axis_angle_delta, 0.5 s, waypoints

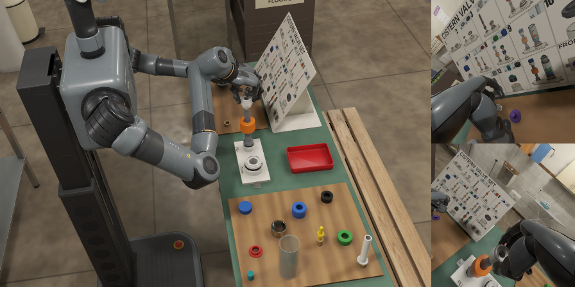R 483 96 245, 0 0 -100, 99 16 0, 33, tips 17 20 124, 26 70 125, 6 69 124, -14 43 56. L 533 392 48, 0 0 -100, -88 -48 0, 30, tips 17 -15 109, 27 -80 114, 6 -44 75, -13 -40 67. Base. Camera 283 -1166 1310, 4 71 -70, 99 -14 -8

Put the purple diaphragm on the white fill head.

right position: 0.0 0.0 0.0; gripper: 1.8; thumb: 0.3 2.6 -0.7; index: -0.1 -1.5 -0.4; middle: 0.0 -1.2 -0.4; ring: 0.0 0.0 0.0
left position: -0.1 0.1 -2.9; gripper: 1.6; thumb: 0.0 -0.7 -0.2; index: -0.2 1.4 -0.5; middle: 0.0 0.0 0.0; ring: 0.0 0.0 0.0
base: 0.0 0.0 0.0
